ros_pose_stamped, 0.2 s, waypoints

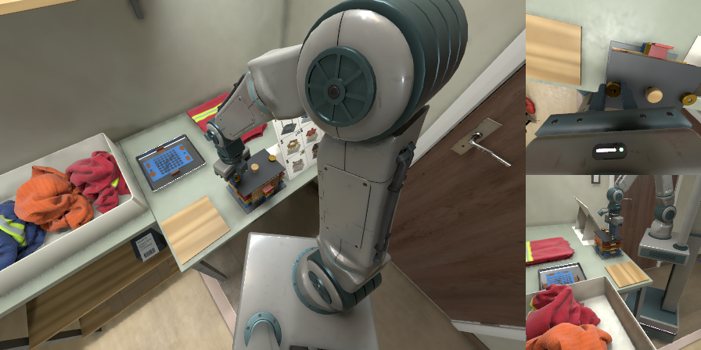R 324 278 147, 0 0 -100, 86 -51 0, 27. Base. Head 6 57. Camera -8 157 702, 54 5 -84, 10 -100 0
pose: {position: {x: 0.3243, y: 0.2784, z: 0.1472}, orientation: {x: 0.868, y: 0.496, z: -0.002, w: 0.000}}
gripper: {position: 0.0265}
base: {forward: 0.0000, left: 0.0000, turn_left: 0.000}
head: {pan: 0.099, tilt: 1.000}

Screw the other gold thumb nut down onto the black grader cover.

pose: {position: {x: 0.3248, y: 0.2785, z: 0.1425}, orientation: {x: 0.871, y: 0.492, z: -0.002, w: 0.000}}
gripper: {position: 0.0001}
base: {forward: 0.0001, left: 0.0001, turn_left: 0.000}
head: {pan: 0.088, tilt: 1.001}
